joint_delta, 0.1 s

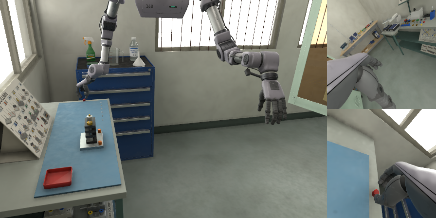R joints -55 20 66 -37 -36 155, -135 -529 36, 0 0 -100, -27 -96 0, 28, tips 15 25 124, 22 69 125, 5 69 125, -11 40 66, -27 38 59. L joints 21 21 78 22 -63 -5, 593 425 269, 0 0 -100, -100 0 0, 96, tips 15 12 123, 26 -105 124, 5 -106 125, -16 -106 122, -40 -102 103. Torso joints 777. Base. Camera 1528 0 703, -91 2 -41, 0 100 3

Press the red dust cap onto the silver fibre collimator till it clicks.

R534491445475521515496t500503499i500498500m500498499r500500499l500500500 B500500500
